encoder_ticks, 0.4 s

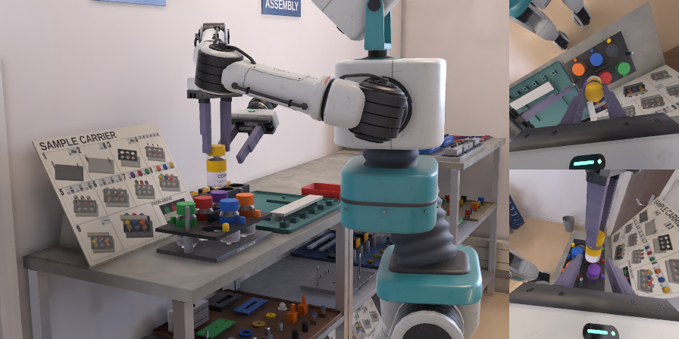R joints 93 74 -95 117 132 -43 -53, 442 -133 196, 21 82 -53, 97 -24 1, 58. L joints 103 -4 -81 68 99 -103 -141, 453 -72 226, 1 0 -100, 57 82 0, 42. Torso joints 358. Base. Camera -61 1422 446, 27 -95 -17, -96 -27 -2
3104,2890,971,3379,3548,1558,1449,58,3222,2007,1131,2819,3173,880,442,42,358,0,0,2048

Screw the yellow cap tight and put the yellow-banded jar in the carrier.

3148,2938,963,3403,3445,1436,1535,58,3239,2061,1107,2880,3210,894,1032,32,358,0,0,2048
